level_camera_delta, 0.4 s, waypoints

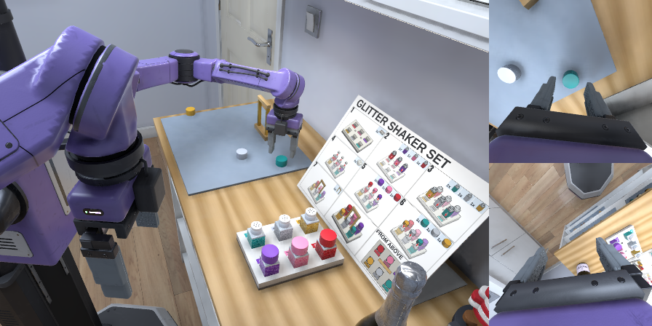R -130 331 279, 0 100 0, 9 0 100, 94. L 117 595 885, 0 100 0, 93 0 -37, 56. Base. Camera 654, 0 59 81, 100 -1 0

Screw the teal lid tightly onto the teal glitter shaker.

R500500500 L500522502500500500500 B500500500
